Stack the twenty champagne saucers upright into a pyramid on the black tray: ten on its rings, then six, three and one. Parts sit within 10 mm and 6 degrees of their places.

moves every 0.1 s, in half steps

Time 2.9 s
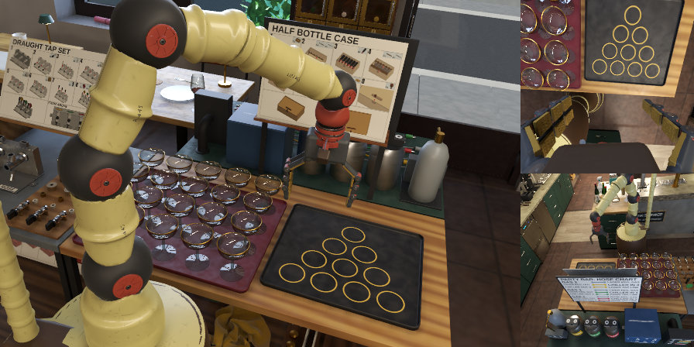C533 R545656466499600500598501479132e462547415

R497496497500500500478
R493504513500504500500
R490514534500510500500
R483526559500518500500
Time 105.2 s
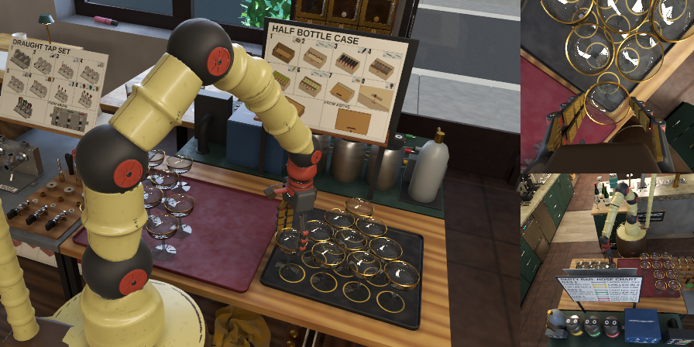C533 R536703484499600499538500408089e479561434

R511520500
R507514501
R501506501
R499502499
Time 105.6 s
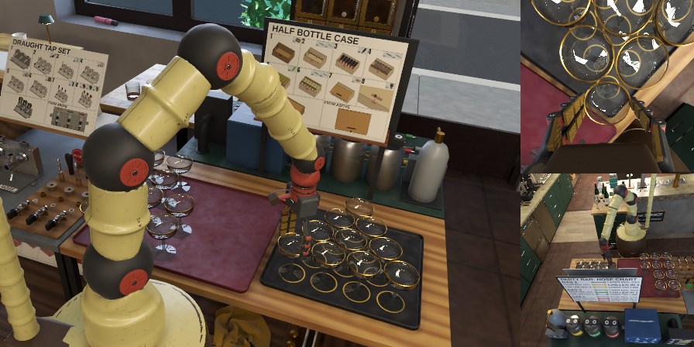C533 R538707484499600499538500408089e482563436

R497500497
hold
hold
R499496499
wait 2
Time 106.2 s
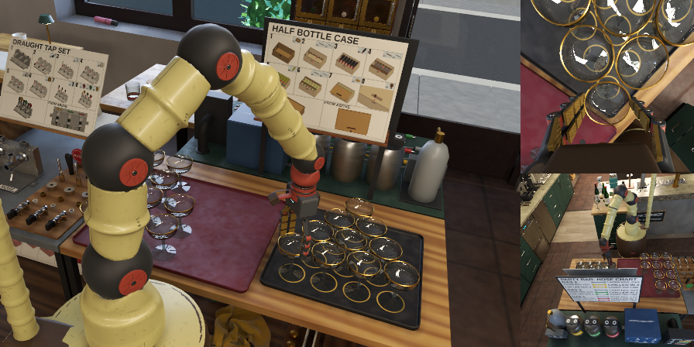C533 R538707484499600499538500408089e482563436

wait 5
R497496497500500500514
R497496497500500500511
hold
hold
hold
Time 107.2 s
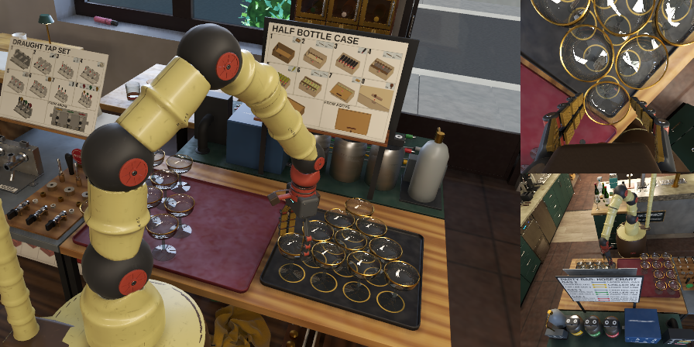C533 R538707484499600499538500408098e482563436

hold
hold
hold
hold
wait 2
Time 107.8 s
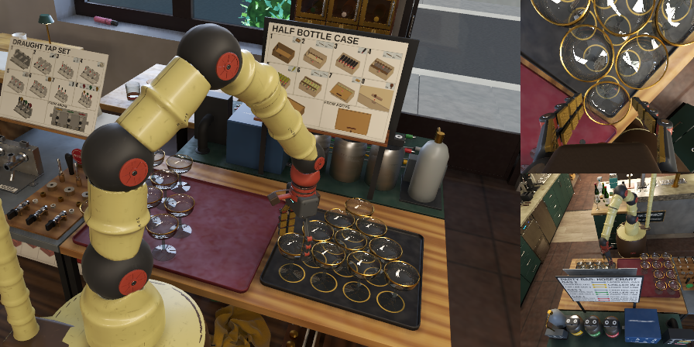C533 R538707484499600499538500408100e482563436

R486480495
R470462494501500499510
R452452504
R434454518
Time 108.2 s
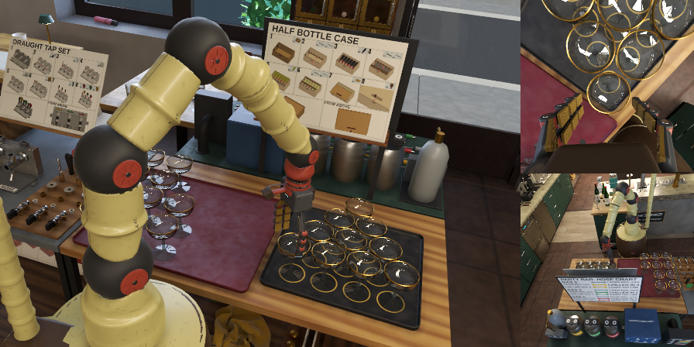C533 R534702484500600500538500408100e476559433

R422464534
R412474541499502501500
R405484546
R400492549
